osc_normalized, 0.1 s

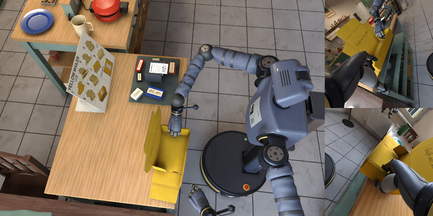R 483 29 886, 0 0 -100, -1 100 0, 11, tips 16 36 122, 20 62 125, 4 61 125, -13 60 121, -27 61 109. L 352 385 960, 14 -20 -97, -55 80 -24, 70, tips 15 12 123, 15 -102 125, 7 -44 74, -10 -40 66, -21 -39 60. Base. Camera 472 551 2304, 8 -42 -90, -99 -13 -3

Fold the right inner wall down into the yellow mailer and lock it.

[-0.003, 0.000, 0.003, 0.000, 0.000, 0.000, 1.00, 0.000, 0.000, 0.000, 0.000, 0.000, 0.000, 0.000, 0.000, 0.000, 0.000, 0.000, 0.000, 0.000, 0.000, 0.000, -0.003, -0.003, 0.003, 0.000, 0.000, 0.000, -0.47, 0.000, 0.000, 0.000, 0.000, 0.000, 0.000, 0.000, 0.000, 0.000, 0.000, 0.000, 0.000, 0.000, 0.000, 0.000, 0.000, 0.000, 0.000]
